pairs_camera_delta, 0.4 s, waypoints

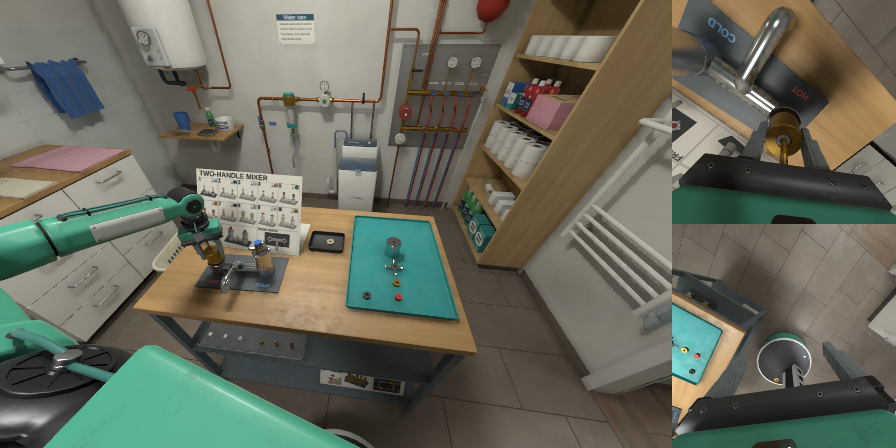R 522 183 305, 0 76 65, 57 53 -62, 110. L -414 98 752, 0 76 65, -92 25 -30, 46. Base. Camera 1479, 0 -76 -65

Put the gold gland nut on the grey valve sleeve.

R: position x=+0 y=+0 z=+0 | L: position x=+0 y=+2 z=+1 rotation rx=+0.0 ry=+26.0 rz=+22.1 grip=-8 | base forward=+0 left=+0 turn_left=+0.0
